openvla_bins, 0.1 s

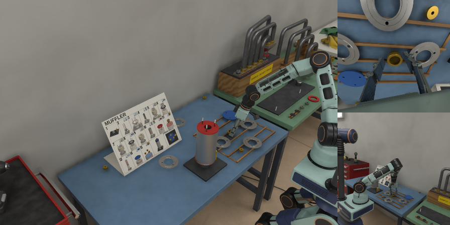R 384 102 1783, -22 73 64, -45 51 -73, 59. Base. Camera 1144, 0 -82 -57

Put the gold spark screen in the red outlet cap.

128 128 128 128 128 128 78 128 128 128
